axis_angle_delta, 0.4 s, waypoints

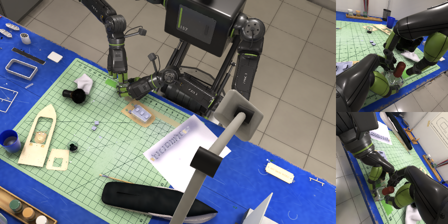R 399 -167 839, 0 0 -100, 81 58 0, 30, tips 16 24 124, 24 69 125, 7 69 125, -10 41 63, -22 39 58. L 401 -160 785, -13 -75 -64, -98 18 0, 35, tips 15 -21 125, 24 -71 125, 6 -72 125, -10 -43 56, -22 -42 51. Camera 1150 333 2110, -48 -18 -86, -48 88 8

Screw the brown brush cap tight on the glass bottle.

right position: 0.0 -0.1 0.1; rotation: 0.00 0.01 1.00 36.5; gripper: 3.0; thumb: 0.0 0.0 0.0; index: 0.0 0.0 0.0; middle: 0.0 0.0 0.0; ring: 0.0 0.0 0.3; little: 0.1 0.0 0.2
left position: 0.0 0.0 0.0; gripper: 2.1; thumb: 0.1 -2.4 -0.6; index: -0.1 1.1 -0.3; middle: 0.0 1.3 -0.4; ring: 0.0 0.0 0.0; little: 0.0 0.0 0.0
